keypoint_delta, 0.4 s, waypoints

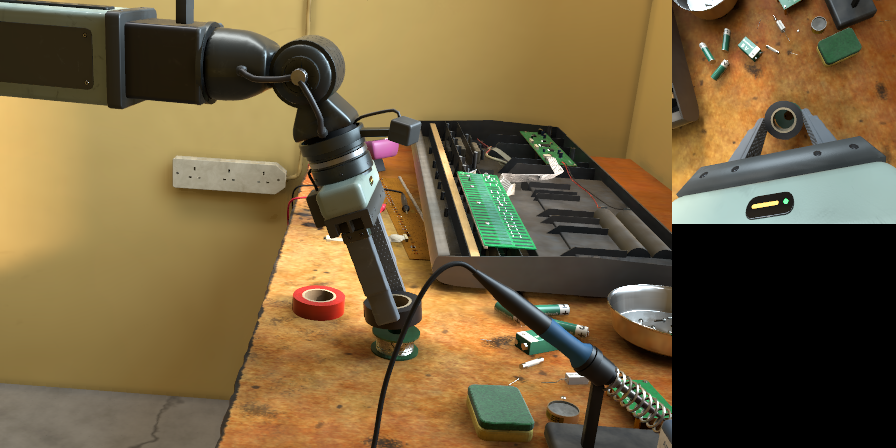R 78 344 819, 39 92 -6, -17 1 -99, 61. Camera 1161, 2 31 95, 100 -6 0

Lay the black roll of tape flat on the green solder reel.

R514505492476509492478508512
